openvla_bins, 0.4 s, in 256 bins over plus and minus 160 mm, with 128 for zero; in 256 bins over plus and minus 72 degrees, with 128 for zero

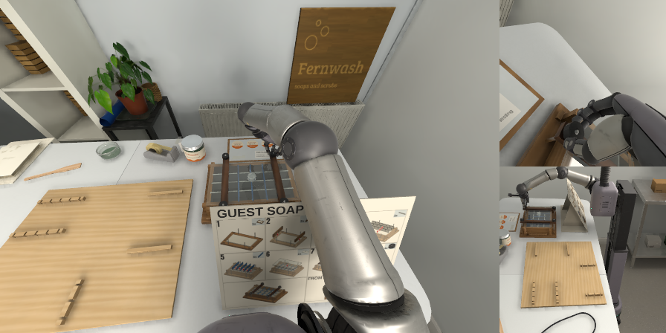R 94 -55 660, 0 66 75, 100 5 -5, 19, tips 13 23 104, 20 54 105, 6 55 105, -8 36 47. Base. Head -6 49. Camera 563, 0 -66 -75

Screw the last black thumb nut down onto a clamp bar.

128 128 128 128 116 114 79 126 102 138 130 142 133 129 144 134 128 128 128 128 128 128 128 128
